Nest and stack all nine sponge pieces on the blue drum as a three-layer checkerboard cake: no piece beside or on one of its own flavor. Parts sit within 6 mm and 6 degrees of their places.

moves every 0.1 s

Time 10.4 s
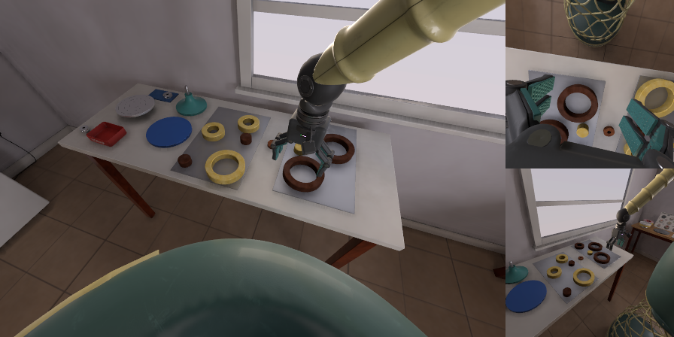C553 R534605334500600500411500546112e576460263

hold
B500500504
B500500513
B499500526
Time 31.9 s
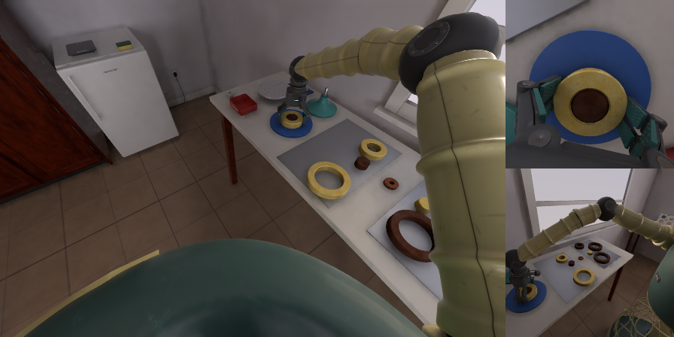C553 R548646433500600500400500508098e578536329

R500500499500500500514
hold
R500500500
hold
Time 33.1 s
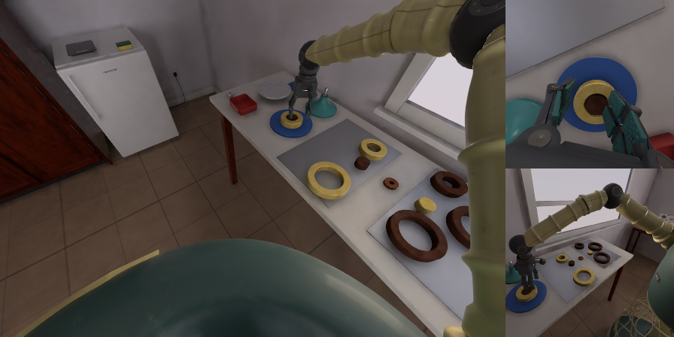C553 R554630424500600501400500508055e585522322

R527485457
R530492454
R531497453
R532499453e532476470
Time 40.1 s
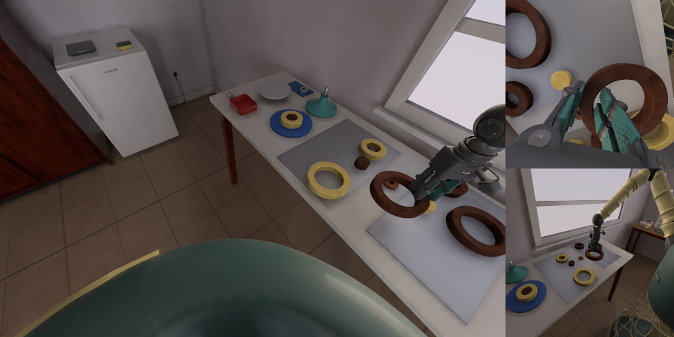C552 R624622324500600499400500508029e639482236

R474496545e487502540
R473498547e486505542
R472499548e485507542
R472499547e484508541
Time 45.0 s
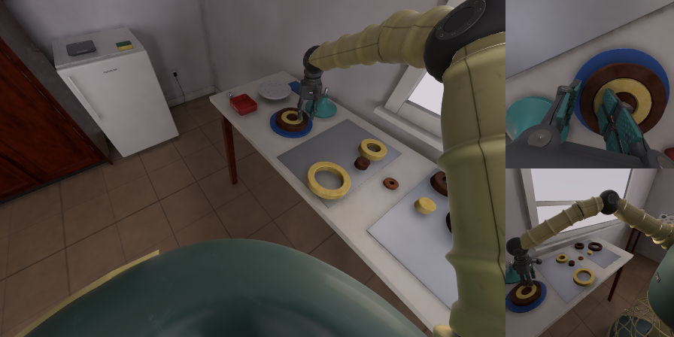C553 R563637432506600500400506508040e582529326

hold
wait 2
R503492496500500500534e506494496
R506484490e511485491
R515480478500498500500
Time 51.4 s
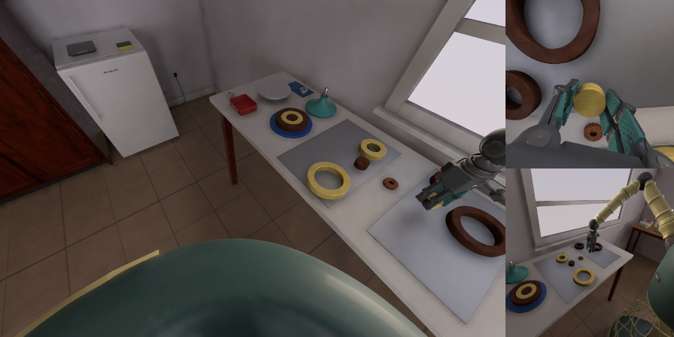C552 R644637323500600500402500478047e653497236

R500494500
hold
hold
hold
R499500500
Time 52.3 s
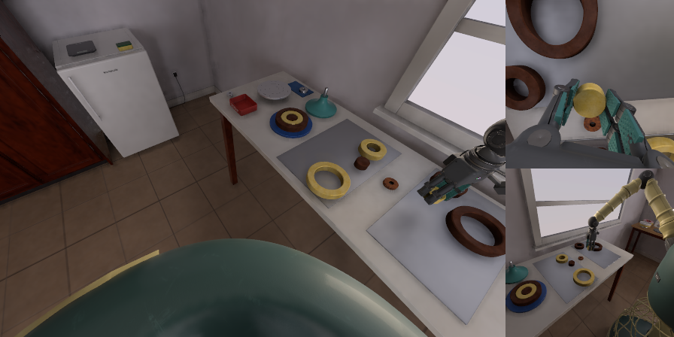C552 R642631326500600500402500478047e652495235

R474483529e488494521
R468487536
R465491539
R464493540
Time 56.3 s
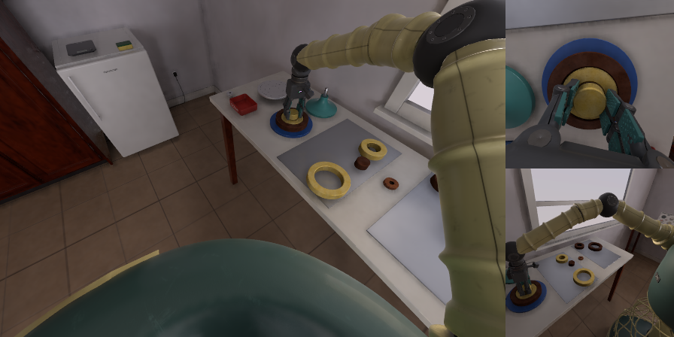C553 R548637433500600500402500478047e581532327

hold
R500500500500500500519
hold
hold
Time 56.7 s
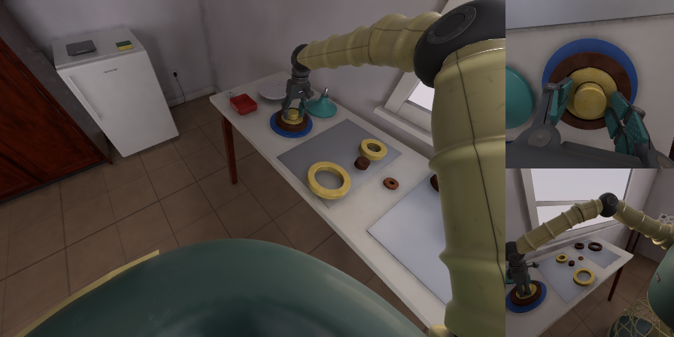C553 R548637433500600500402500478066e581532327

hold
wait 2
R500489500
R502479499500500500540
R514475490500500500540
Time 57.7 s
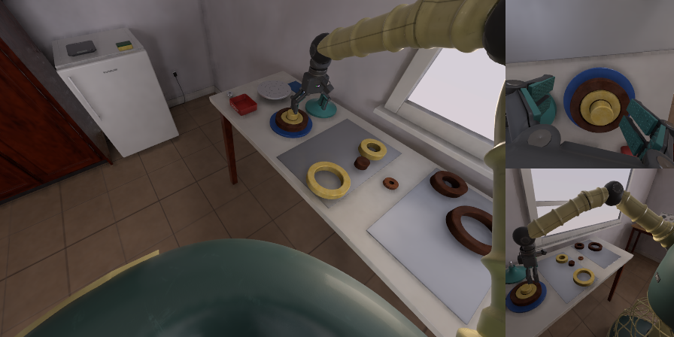C553 R563625423500600501403500478112e594518317

R547496469e537482474
R548496468e537484473
R548497467e536485472
R546498467e534487472
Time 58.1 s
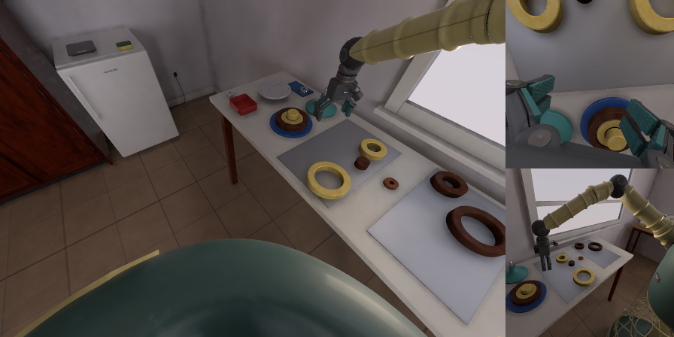C553 R584624409499600501403500478112e610510305

R545499468e532490472
R546500469e531492472
R546501469e530493472
R545501469e528494472
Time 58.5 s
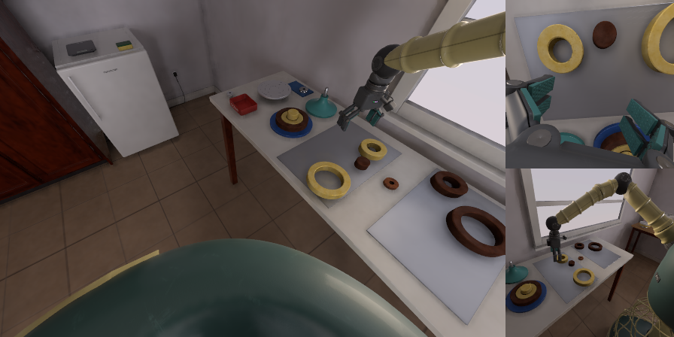C553 R601624396499600501403500478112e624506292

R544500469e527495471
R545498469e527496470
R546497469e526496468
R545500468e526498468
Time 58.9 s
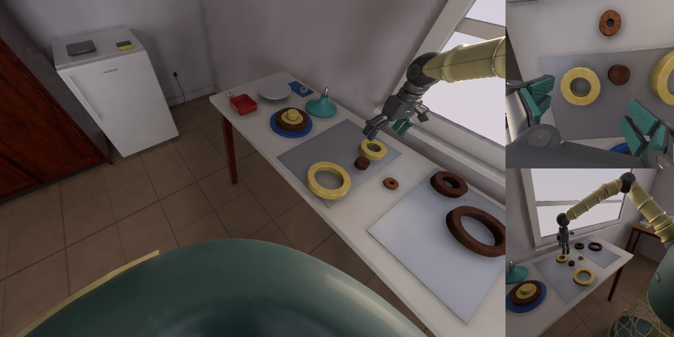C553 R621624383499600501403499478112e636504278

R546501468e525500468
R545501467e524501467
R544501467e523502467
R545502468e522503468
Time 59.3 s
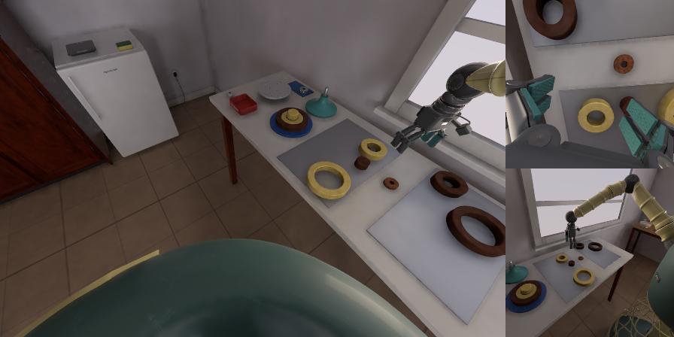C553 R641624368499600501403499478112e647504263

R546504469e521505469
R546506470e520508470
R544508470e519509472
R540511473e517510476
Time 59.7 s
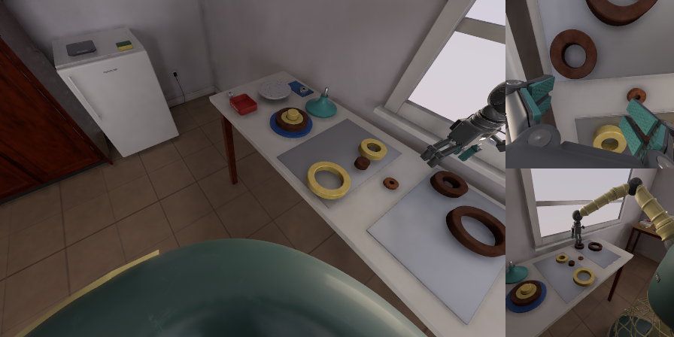C553 R663627353499600500403499478112e656508250

R535515476e515511481
R526519482e511512488
R517520487e508511495
R508518493e505508499
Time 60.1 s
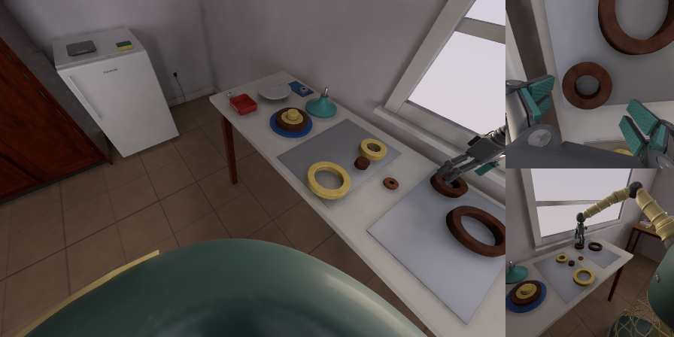C552 R674633345499600500403499478112e662513244

R503513497e502505502
R500508499e501503503
R499503500e500501501
hold
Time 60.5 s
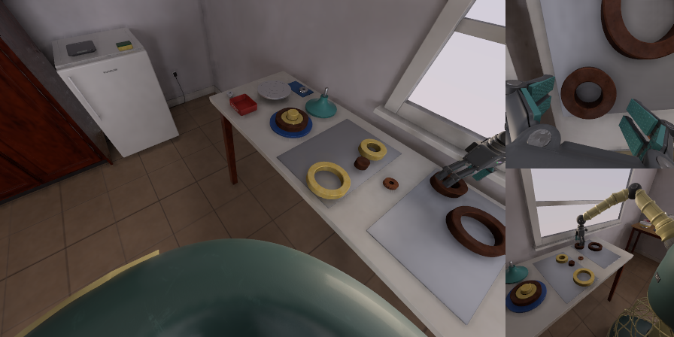C553 R676639344499600500403499478112e662515244

hold
hold
R499500501
hold
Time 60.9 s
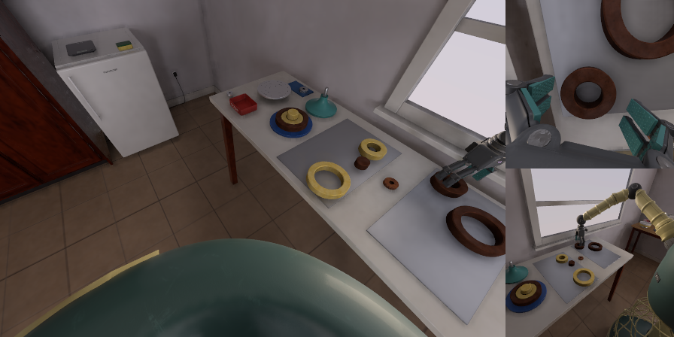C552 R676639344499600500403500478112e662515244

hold
R500506500
R500513500
R500517500
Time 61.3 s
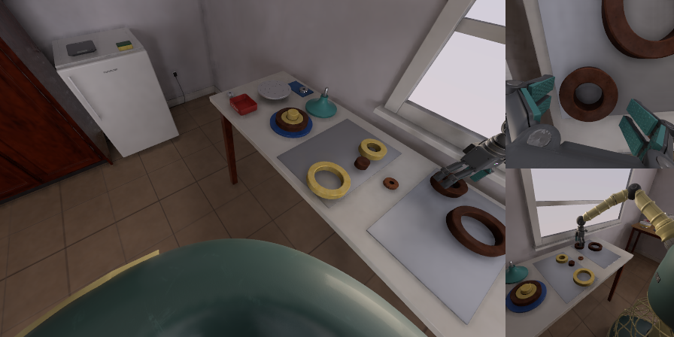C552 R676642344499600500403500478112e663516246

R500517500
R500513500
R499509501
R499505501
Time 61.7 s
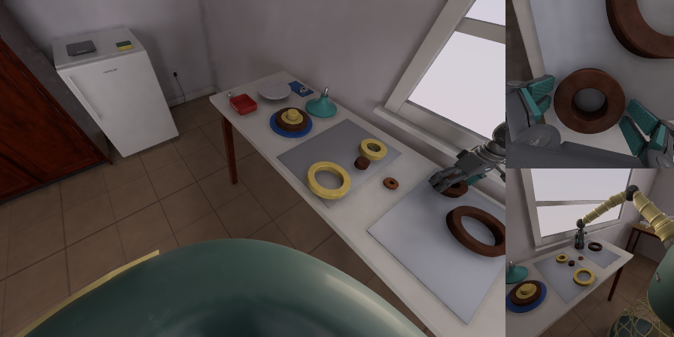C553 R676648344499600500403499478112e663518248

hold
R500500500
hold
hold
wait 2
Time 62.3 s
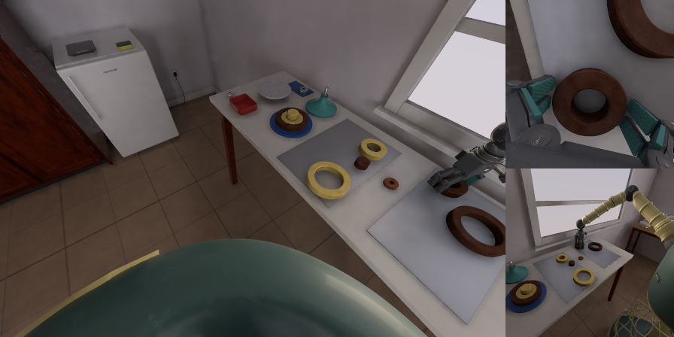C553 R676648344499600500403500478112e663519249

R499499500500500499460
R499500500500500499460
R499500500500500500460e502502498
R499500500500500501490e503503497
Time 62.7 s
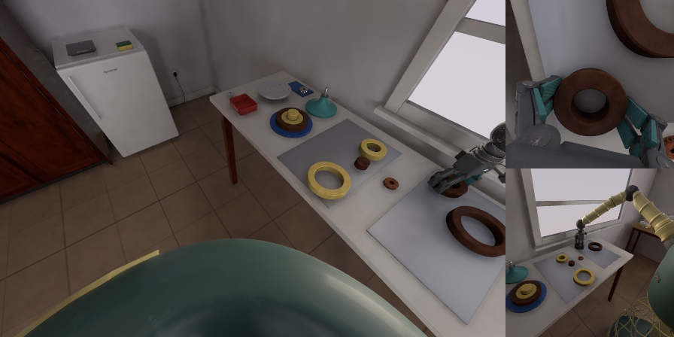C553 R676648344500600500402500478098e663519249

R500496500500500500490e501500497
R500491500500500500490
R500484500
R500478500
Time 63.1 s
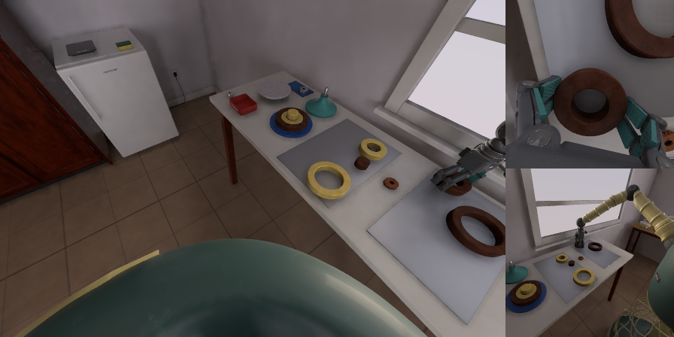C553 R676644344500600500402500478098e663518247

R500479500
R500485501
R500492501
R499496500
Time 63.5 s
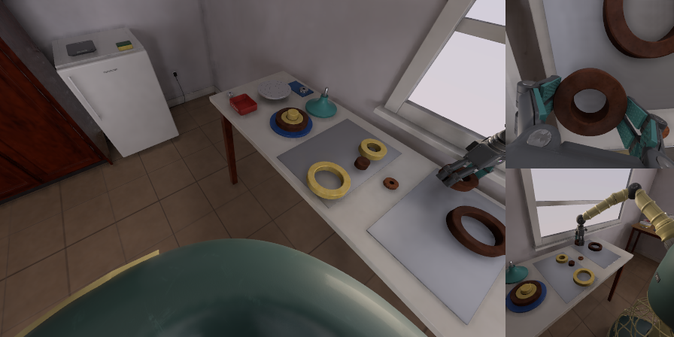C553 R677638345500600500403500478098e662515245

hold
R499499500
hold
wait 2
R500499501
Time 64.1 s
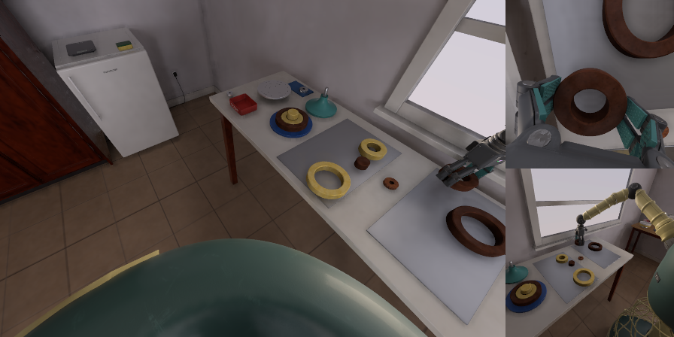C553 R676638344500600500403500478098e662514245

hold
hold
hold
R497490501
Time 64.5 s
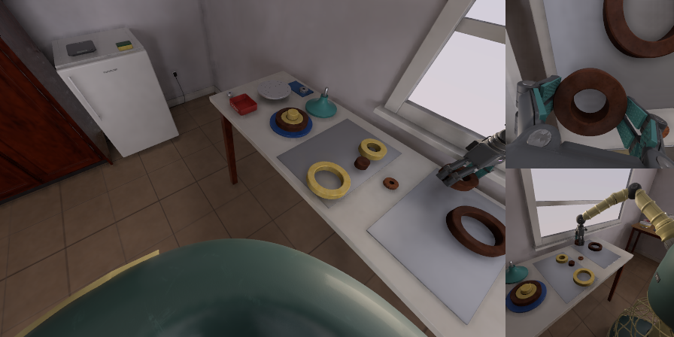C553 R677638345500600500402500478098e662514245

R493479503
R482472510e492487501
R471472517e488486509
R464477525e484485519
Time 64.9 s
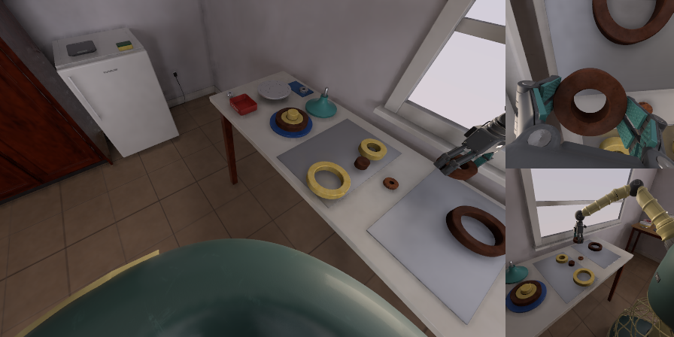C552 R670628349500600500402500478098e658509246

R460483529e482488525
R457489530e481491528
R456492530e481493529
R455493531e480494530
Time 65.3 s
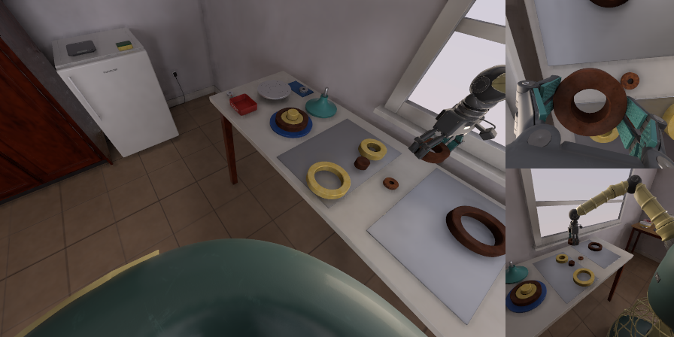C553 R649622363500600500402500478098e650505258

R455493531e479495530
R454495531e477496531
R453497531e476498532
R453499532e476500532
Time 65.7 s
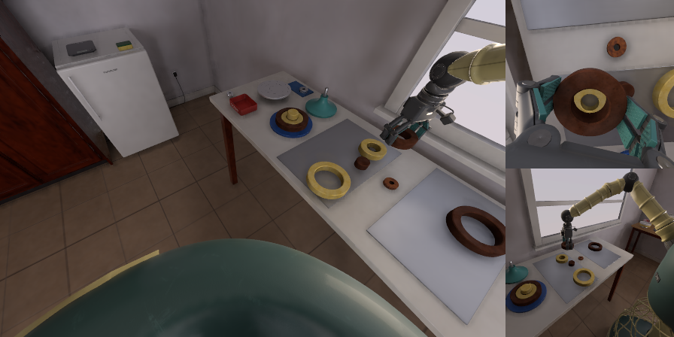C552 R632620375500600500402500478098e640503272

R455499532e475501532
R455499530e475502530
R456499528e475503528
R456499528e473503528
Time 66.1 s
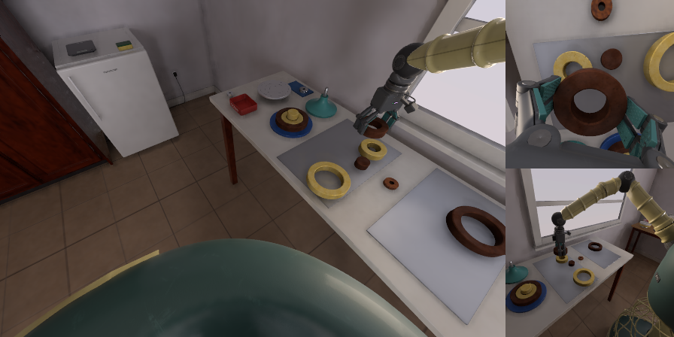C553 R610620390500600500402500478098e629503285

R455499529e472505529
R454501530e471507529
R455501532e471510529
R455501532e470511529
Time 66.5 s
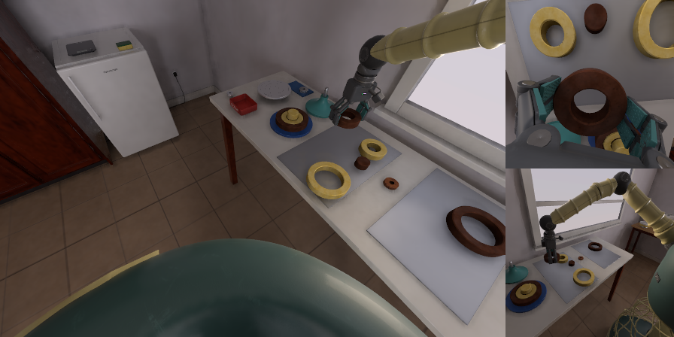C553 R590620404500600500402500478098e616507298

R455501531e468512529
R454500532e467513528
R454501532e466516527
R454502533e464518527
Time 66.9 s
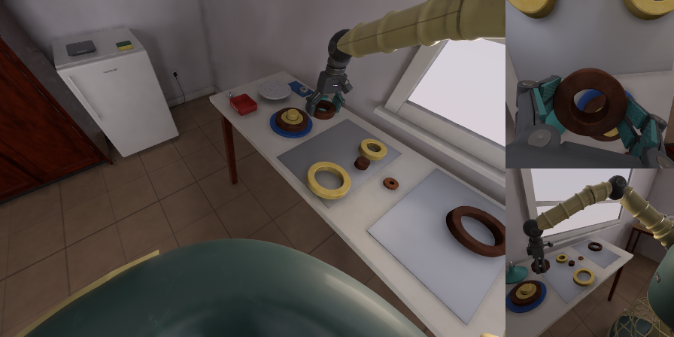C553 R573621416500600500402500478098e601513311

R455504532e464521526
R459505529e467521523
R463507524e470520520
R470509520e475519516
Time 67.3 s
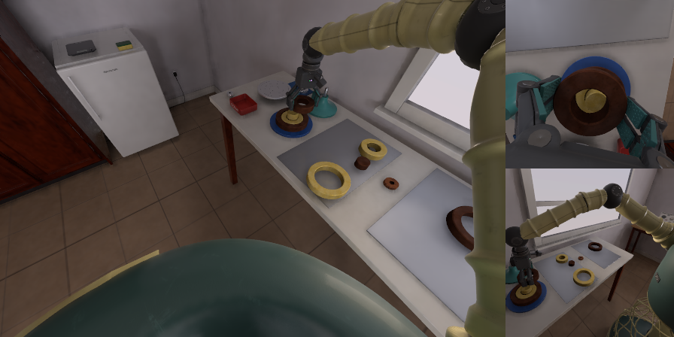C553 R553624430500600500403500478098e587522321

R478510516e480517513
R486511510e488513509
R493509505e495508505
R498507501
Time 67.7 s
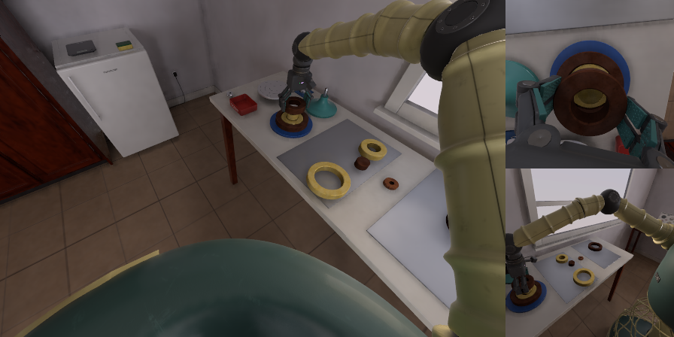C553 R548628434500600500403500478098e580529326

R500504499
R500501499
hold
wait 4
R501499499
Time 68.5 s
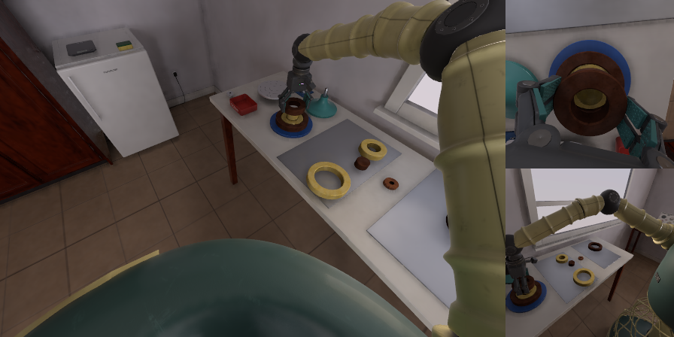C553 R548629434500600500402500478098e581529326

hold
hold
hold
R500505499
